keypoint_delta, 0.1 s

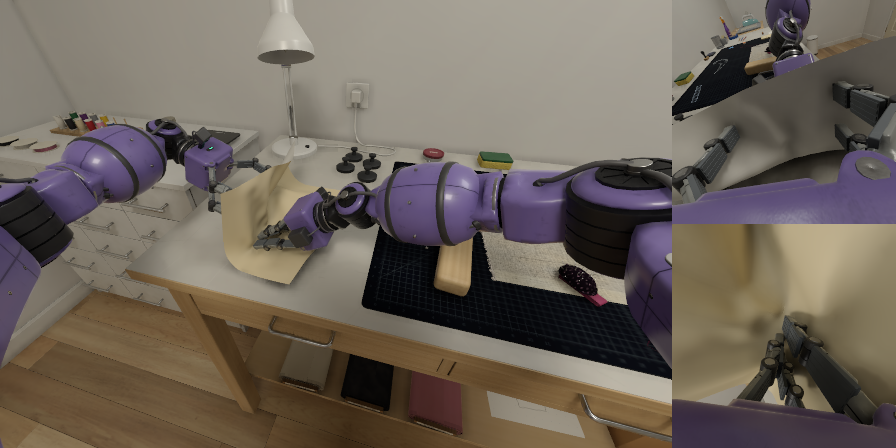R -159 416 472, -81 53 26, 50 85 -16, 1. L -160 324 510, 88 37 -31, -33 1 -94, 127. Camera 429, 0 63 78, 100 0 0

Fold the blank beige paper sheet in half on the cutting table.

R499501500499497500504505498 L521497495492508501492520491
